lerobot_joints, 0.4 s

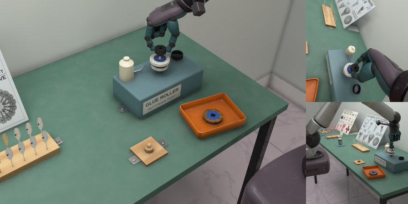R joints 19 39 21 87 29 40 -79, 614 62 160, -1 0 -100, 58 81 0, 16, tips 15 25 124, 15 67 125, 7 45 63, -10 43 56, -22 42 51. Torso joints 630. Camera -166 581 791, 63 -41 -66, -51 -86 4
{"j1.pos": 19.2, "j2.pos": 38.8, "j3.pos": 21.2, "j4.pos": 87.1, "j5.pos": 29.1, "j6.pos": 39.5, "j7.pos": -78.9, "grip.pos": 17, "thumb_x.pos": 15.1, "thumb_y.pos": 24.5, "thumb_z.pos": 124.4, "index_x.pos": 15.3, "index_y.pos": 66.8, "index_z.pos": 125.1, "middle_x.pos": 6.8, "middle_y.pos": 44.9, "middle_z.pos": 62.9, "ring_x.pos": -10.1, "ring_y.pos": 43.2, "ring_z.pos": 55.8, "little_x.pos": -21.9, "little_y.pos": 42.0, "little_z.pos": 50.6, "t1.pos": 630.4}

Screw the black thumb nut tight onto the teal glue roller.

{"j1.pos": 19.2, "j2.pos": 39.2, "j3.pos": 21.3, "j4.pos": 87.0, "j5.pos": 29.0, "j6.pos": 39.3, "j7.pos": -79.0, "grip.pos": 1, "thumb_x.pos": 16.2, "thumb_y.pos": 41.5, "thumb_z.pos": 120.1, "index_x.pos": 17.3, "index_y.pos": 51.3, "index_z.pos": 120.7, "middle_x.pos": 6.8, "middle_y.pos": 45.0, "middle_z.pos": 62.8, "ring_x.pos": -10.2, "ring_y.pos": 43.4, "ring_z.pos": 55.7, "little_x.pos": -21.4, "little_y.pos": 41.6, "little_z.pos": 50.9, "t1.pos": 630.3}
